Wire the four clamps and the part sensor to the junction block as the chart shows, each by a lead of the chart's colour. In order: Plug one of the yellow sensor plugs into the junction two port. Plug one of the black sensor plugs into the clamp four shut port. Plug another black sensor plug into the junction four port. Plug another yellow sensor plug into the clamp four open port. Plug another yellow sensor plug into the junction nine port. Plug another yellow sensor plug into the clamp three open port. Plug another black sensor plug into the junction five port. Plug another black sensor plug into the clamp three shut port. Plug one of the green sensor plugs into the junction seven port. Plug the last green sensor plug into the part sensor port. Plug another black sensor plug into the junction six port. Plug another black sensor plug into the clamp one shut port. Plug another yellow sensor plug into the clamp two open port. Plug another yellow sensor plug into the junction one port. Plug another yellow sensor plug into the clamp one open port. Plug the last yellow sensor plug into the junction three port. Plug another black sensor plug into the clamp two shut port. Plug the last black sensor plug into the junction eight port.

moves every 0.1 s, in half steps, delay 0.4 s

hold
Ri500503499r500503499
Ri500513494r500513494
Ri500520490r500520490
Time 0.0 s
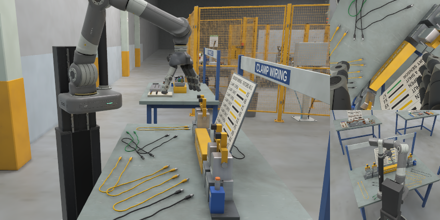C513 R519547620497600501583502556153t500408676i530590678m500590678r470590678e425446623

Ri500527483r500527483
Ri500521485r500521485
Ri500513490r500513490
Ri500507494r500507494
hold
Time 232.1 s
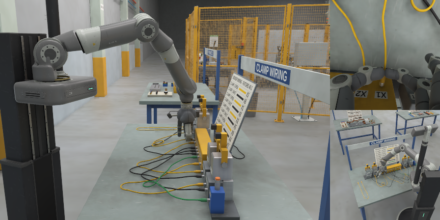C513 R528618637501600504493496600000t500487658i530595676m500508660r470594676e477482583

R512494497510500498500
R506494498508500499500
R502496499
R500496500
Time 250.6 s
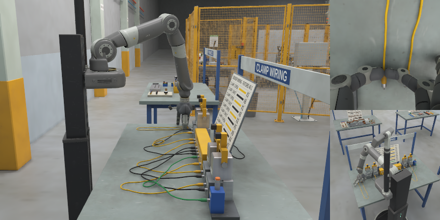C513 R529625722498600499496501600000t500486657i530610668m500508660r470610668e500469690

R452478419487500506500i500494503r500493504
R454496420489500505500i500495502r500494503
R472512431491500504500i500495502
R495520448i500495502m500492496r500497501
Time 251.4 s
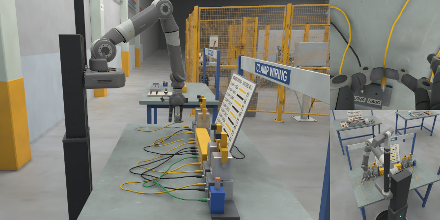C513 R516613697493599487495513599000t500487658i530597675m500508660r470596676e494454684

hold
R511506500
R523512499
R525514498
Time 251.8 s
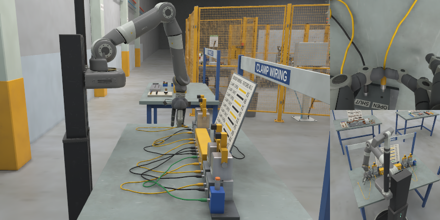C513 R519617695493599486495514599000t500487658i530596676m500508660r470595676e497457683

R521510498
R511506500
hold
hold
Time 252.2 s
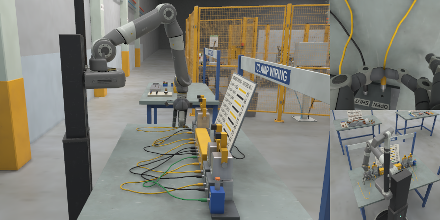C513 R523619695493599486495514599000t500487658i530596676m500508660r470595676e499460682

hold
R502500499t500508495i500502499m500487492r500503499
R506502499t500512492m500481487
R511504500t500513492i500501500m500480486r500501500
R510504498i500499501r500498501
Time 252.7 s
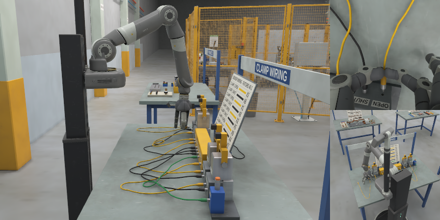C513 R524620695493599486495514599000t500487658i530596676m500508660r470595676e499461681

R508502499i500498501
R509502500
R509502500
R506502499
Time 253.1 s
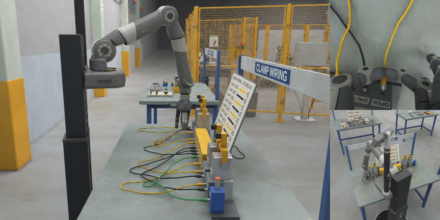C513 R526620694493599486495514599000t500487658i530597675m500508660r470597675e500462681

R506500499
R506500499
R506500499
R507496501500500496500
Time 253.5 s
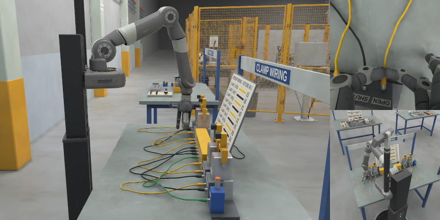C513 R528621694493599486495514599000t500487658i530595676m500508660r470596676e501463680

R505494502501498493500
R503492503500498491500
R506490504500498491500
R507490506500496491500
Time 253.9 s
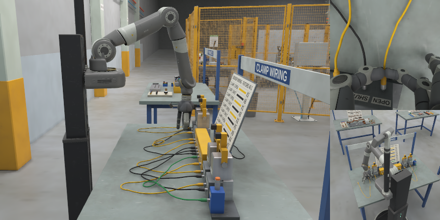C513 R528621694494599486495514599000t500487658i530595676m500508660r470596676e501463681

R507490506500496491500
R509492505501498493500
R512494503
R518494501
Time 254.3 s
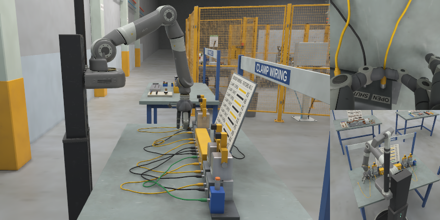C513 R528620695499599486494514599000t500487658i530595676m500508660r470596676e498461685

R520494500
R522494501
R520496502
hold
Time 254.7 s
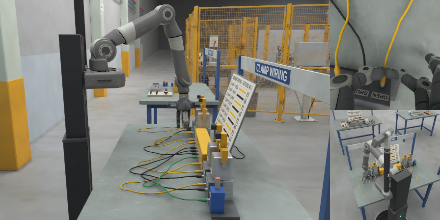C513 R528619695502599486494514599000t500487658i530595676m500508660r470596676e497460687

R520494500
R516494502
R512496502
R509496500
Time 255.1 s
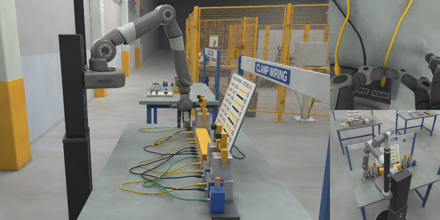C513 R529619695501599486494514599000t500487658i530595676m500508660r470596676e497460686

R504496500
R503498501
hold
hold
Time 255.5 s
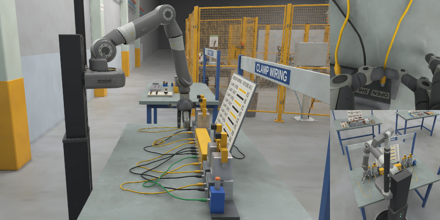C513 R529619695502599486494514599000t500487658i530595676m500508660r470596676e497460686

Ri500501500m500480487r500501500
Rt500507495i500511494m500489492r500511495
Rt500499499i500520488m500502498r500523486
Rt500495500i500521487m500508500r500522485
Rt500494500i500519487m500509500r500518487
R500494500t500495500i500511491
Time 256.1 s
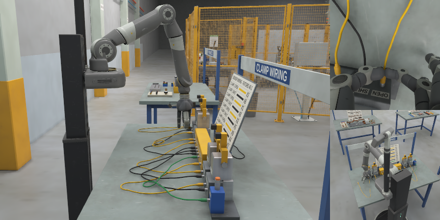C513 R529619695502599486494514599000t500487658i530596676m500508660r470597675e497460687

R492476491m500502500
R483458475t500499500
R483458442503500501500
R487468410507500501500m500501500
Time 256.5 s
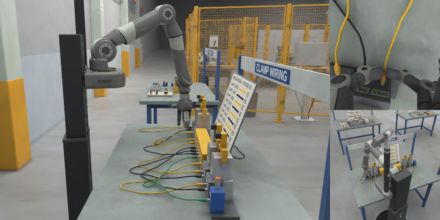C513 R530619696503599487494514599010t500483658i530621660m500515660r470622659e497459687

R496482391510500502500
R500492389512500502500e512484388
R501496393513502501500e508492388
R501498397513502501500e501496382
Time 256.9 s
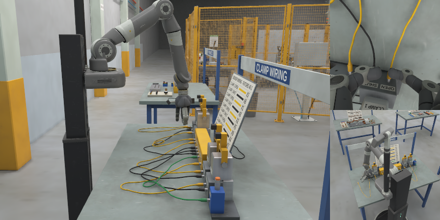C513 R527611687503599488493512599012t500481658i530624657m500516660r470624657e494450676

R500498395512502502500e494502376
R501498391512502502500e486504373
R501498391512500502500e477508372
R503500392509500500500
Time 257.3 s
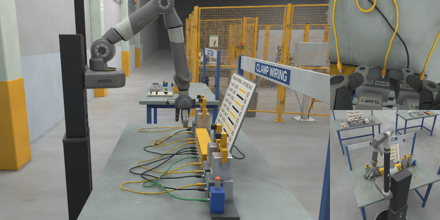C513 R526609662502600497494503600014t500481658i530624657m500517660r470624657e495448651

R508502407
R511508434503500501500
R511510465
R505506487
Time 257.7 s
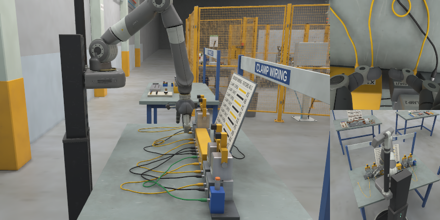C513 R526608638501600505495495600014t500481658i530624657m500517660r470624657e490449624

R501502497
hold
hold
R499512503
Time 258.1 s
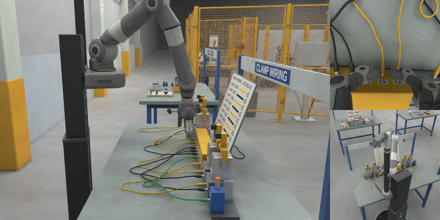C513 R528610626501600508495492600014t500481658i530624657m500517660r470624657e488453615

R496526506
R496532506
R497532503
R498524501
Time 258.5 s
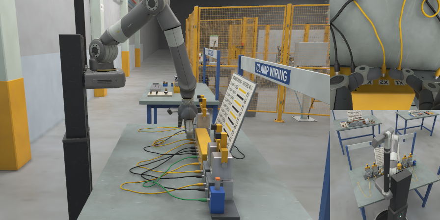C513 R528610626501600507495493600014t500481658i530624657m500517660r470624657e489453615

R498516501
R500508500
hold
hold
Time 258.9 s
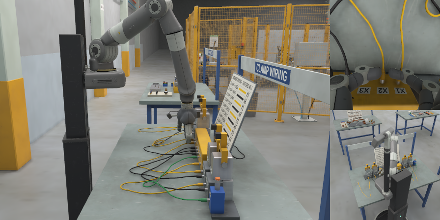C513 R527617627501600507495493600014t500481658i530624657m500517660r470624657e493458615

Rt500505500m500496500
Rm500495500
Rt500505500m500495500
Rt500504500m500495500
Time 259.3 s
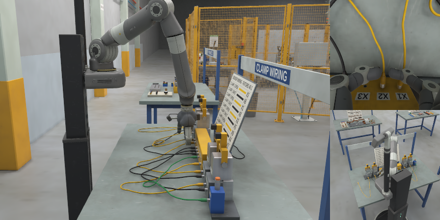C513 R527618627501600507495493600014t500481658i530624657m500517660r470624657e493459615

Rt500499500m500495500
Rm500495500
Rt500501499i500500501m500498499r500500501
Rt500504498i500496503m500497498r500495505
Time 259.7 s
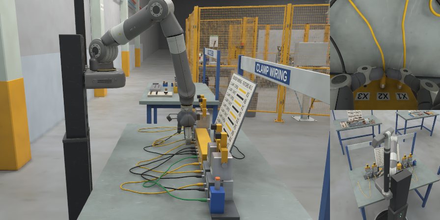C513 R527618627501600507495493600003t500486658i530624657m500512660r470624657e493459615

Rt500505498i500493506m500496497r500493506
Ri500492506m500497498r500490508
Ri500492506m500496498r500492506
Ri500492506r500498502
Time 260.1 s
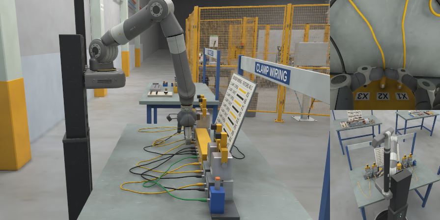C513 R527618627501600507495493600000t500486658i530623658m500508660r470624658e493459615

R503498501500502500500r500504497
R506498504t500504498i500496503m500496498r500506495
R506498504i500499501r500505496
R506498504t500503499i500502499m500497499r500502499
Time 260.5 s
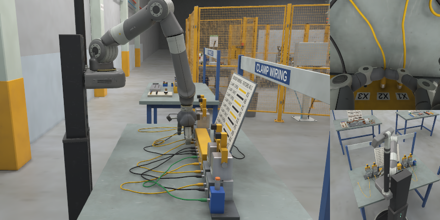C513 R527618627501600507495493600000t500487658i530613665m500507659r470610669e493459615

R508500503i500504498r500499500
R507500501i500503498r500501499
R506500499t500503499i500502498m500496498r500503497
R509500500t500504498i500503497m500495497r500506496
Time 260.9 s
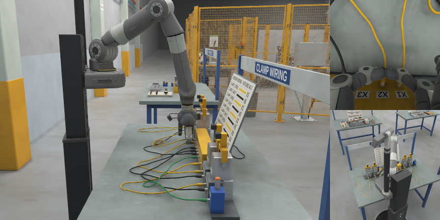C513 R528618627501600507496493600000t500488657i530611667m500507659r470617664e493459616

R511500500i500506496m500494497r500505496
R513500501t500505498i500506495m500493497
R515500500i500504497m500493496r500499500
R518500501t500505497i500499500m500492496r500496502
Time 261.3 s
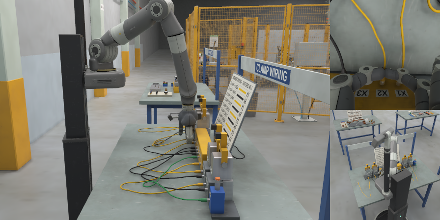C513 R529618627501600507496493600000t500488657i530611668m500507659r470614666e494459616

Rt500506497i500496502m500491495r500495504
Ri500497502r500493504
R513500501t500507496i500494504m500490494r500494504
R509500500i500493504m500489494
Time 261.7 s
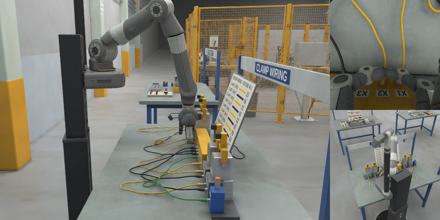C513 R529618627500600507496493600000t500489657i530616664m500507659r470615665e494460616

R504500500i500494504r500497502
R501500502t500508496i500496503m500488493r500496502
R501500502i500497502m500487493r500496502
Rt500509495i500496502m500487492r500497502
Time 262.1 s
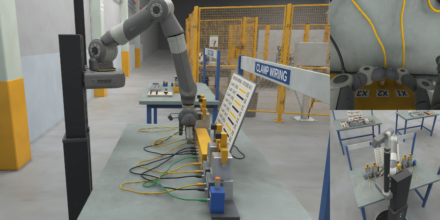C513 R529618627501600507496493600000t500489657i530609669m500507659r470608669e494459616

R500500500m500486492r500497502
Rt500510494i500497501m500485491r500497502
Ri500498501
R500498500t500505496i500505497m500491494r500505497
Rt500498499i500516490m500502499r500516490
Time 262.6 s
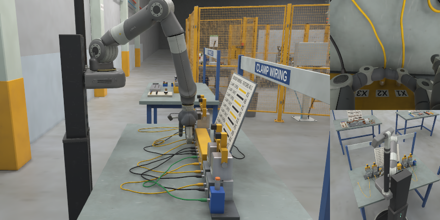C513 R529618627501600507496493600000t500489657i530603672m500507659r470603672e494459616

R498498501506500499500t500492501i500519487m500509501r500519488
R496500500511500500500t500492501i500517487m500510501r500515488
R495502498513498501500i500510492r500509492
R496500502513498501500m500503501
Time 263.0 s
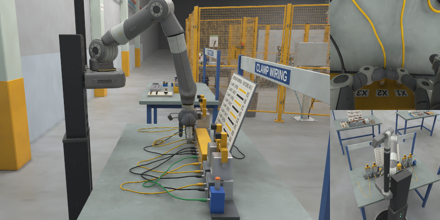C513 R529618627501600507496493600000t500489657i530608669m500507659r470608669e493459616

R498500501509498500500r500505496
hold
R501504502r500504496
R500508500
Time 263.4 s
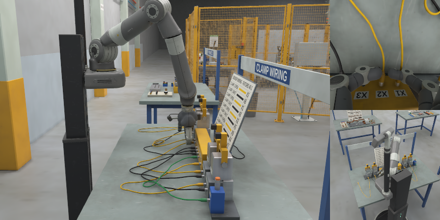C513 R528617628501599516495484599012t500481658i530625657m500517660r470620661e489462605

R499510498r500501499
R499508498
R500504500
hold
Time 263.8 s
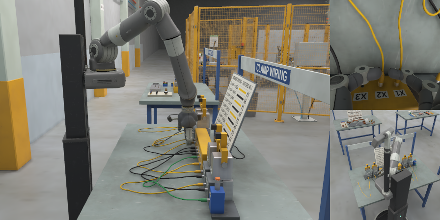C513 R528618628501598518494483598013t500481658i530625656m500517660r470624657e488463603

Rt500504500m500496500
Rt500505500m500495500
Rm500495500
Rt500504500m500495500
Rt500499500m500495500
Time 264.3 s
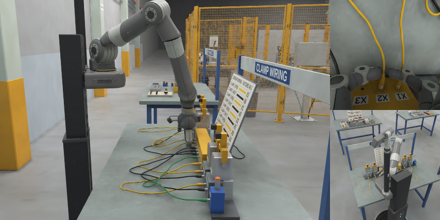C513 R528620627501598518494483598013t500481658i530625656m500517660r470625657e489464603

Rt500498500m500495500
Rm500495500
Rm500494500
Rt500502499i500499501m500498498r500499501
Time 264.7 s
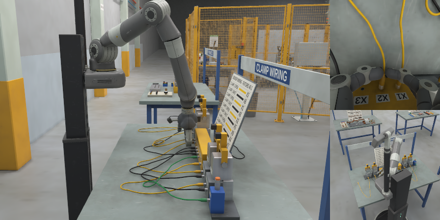C513 R528620627501598518494483598002t500485658i530625656m500510660r470625657e489464603

Rt500504499i500494505m500497497r500495505
Ri500493506r500493506
Rt500504499i500492506m500496498
R500498500500502500500t500504498i500492506m500495497r500495504
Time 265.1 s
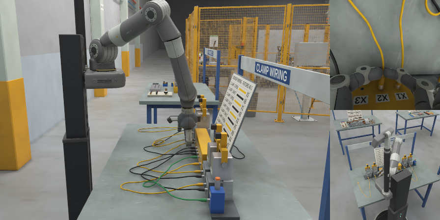C513 R528620628501598518494483598000t500483658i530625657m500506661r470625657e489464603

R502494499i500494505r500496503
R502492499i500496503
R503494501r500497502
R504496500i500499500
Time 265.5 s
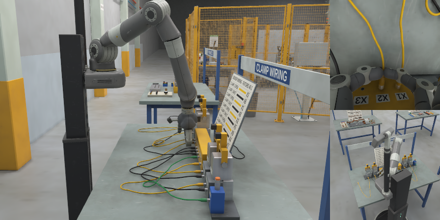C513 R528620627501598518494483598000t500484658i530617663m500507660r470618663e489464603

R507498501i500501499
R509498500i500502498
R511498500i500503498r500501499
R513498499
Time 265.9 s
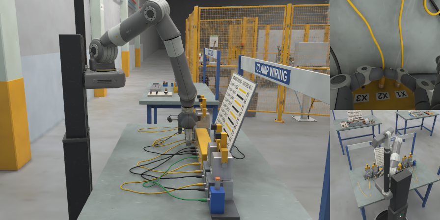C513 R528618627501598518495483598000t500485658i530611667m500507660r470614666e488463603

R514498498i500502499r500502499
R515498500
R515496500
Rt500505498i500499501m500493497r500501499
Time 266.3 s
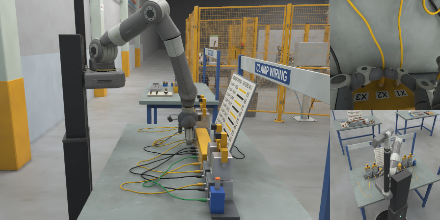C513 R528618627500598518495482598000t500485658i530614665m500506660r470614666e488463603

hold
R509498500t500506497i500497502m500492496r500500499
R506500499t500507496i500497502m500491495r500497502
R502500499t500508496i500497502m500490494r500495504
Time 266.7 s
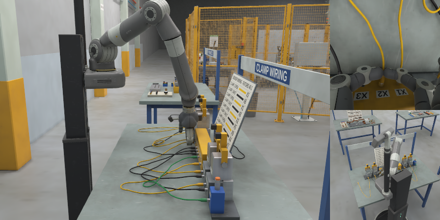C513 R529618627500598518496482598000t500484658i530615664m500506660r470616665e488463603

R498500501i500497502r500495504
Rt500509495i500497502m500489493r500495503
Ri500496502m500488493r500498501
Ri500494504r500496502
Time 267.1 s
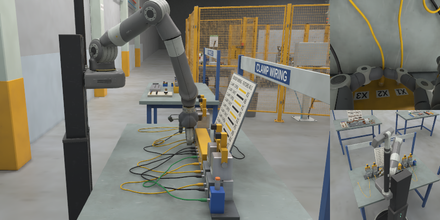C513 R529618627501598518495482598000t500484659i530612666m500506661r470615665e488463603

Rt500508496i500492505m500490494r500492504
Ri500493504r500493504
R498500501500502500500t500505497i500501499m500495496r500501500
Rt500501498i500515490m500503498r500514491
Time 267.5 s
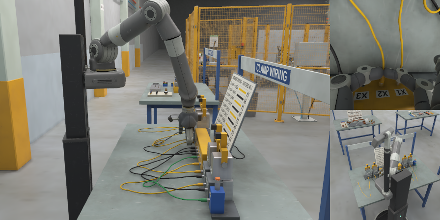C513 R529618627501598518495483598000t500484659i530607670m500506661r470609669e488463603

Rt500497499i500522485m500509499r500518487
Ri500518487m500510500r500515488
Rt500497500r500510492
R498496501m500503501
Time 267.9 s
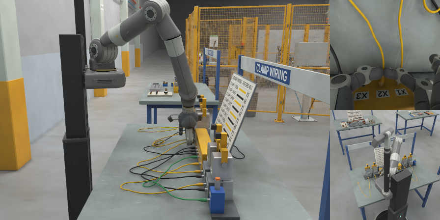C513 R529618627501598518496482598000t500485659i530607670m500507660r470608669e488463603

R482484503
R466470512
R462464538
R470468567498500501500t500497500m500503500
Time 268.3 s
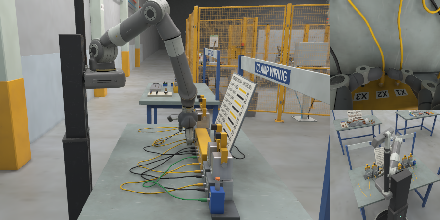C513 R528618628501598518496482598012t500482658i530625657m500516660r470624657e488463603

R488482592496502502500
R502494606494504502500t500497500
R508498608494504502500
R509498607494504501500
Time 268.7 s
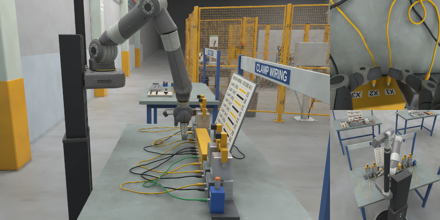C513 R521611636501599517496483598013t500481658i530625657m500517660r470625657e486454610

R509498607492504501500
R509498612492504501500
R511498611492504501500
R510498609492504501500
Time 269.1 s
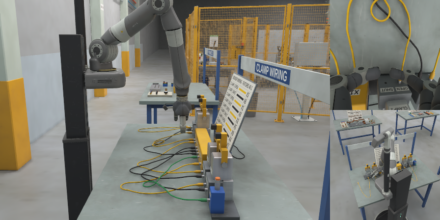C513 R523610659501599513500487599018t500478658i530625657m500519660r470625657e495451634

R510500609492504501500
R510500609493504503500
R512500608492504501500e480514609
R511502606494502501500e476518604
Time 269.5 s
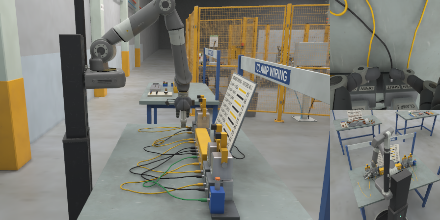C513 R526610684500600507503493600018t500478658i530625657m500519660r470625657e497450662

R509502607494502501500
R511502606494502501500
R511504602
R510508594500500500500
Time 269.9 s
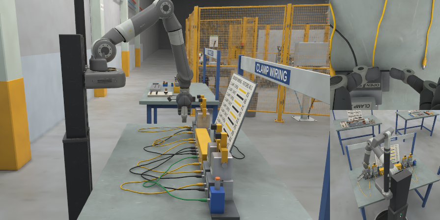C513 R528610708498600501506499600018t500478658i530625657m500519660r470625657e493454686

R506514569
R504518544
R504512520
hold
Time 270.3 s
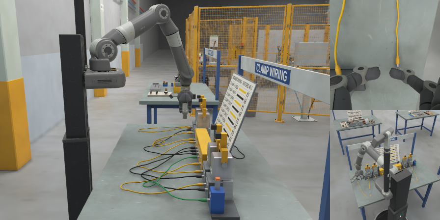C513 R531611731497600498508502600018t500478658i530625657m500519660r470625657e489460702

hold
hold
R493524499500494500500
R485548496500486500500
